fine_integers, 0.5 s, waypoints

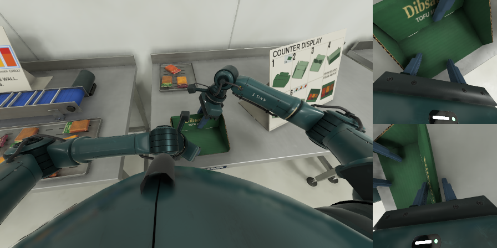R 460 -114 29, -1 34 -94, 100 1 -1, 35. L 356 -57 18, 37 -35 -86, -68 -73 0, 62. Base. Head -8 52. Camera 102 -10 482, 61 -9 -79, -14 -99 0
45995,-11415,2885,-20242,-20374,-3404,3534,35620,-5666,1780,26581,-10493,7252,6231,0,0,0,-1407,9076

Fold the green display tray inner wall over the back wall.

46322,-11410,3017,-20270,-20392,-3494,1994,35603,-5565,721,26680,-10550,6983,6245,0,1,4,-1408,9074
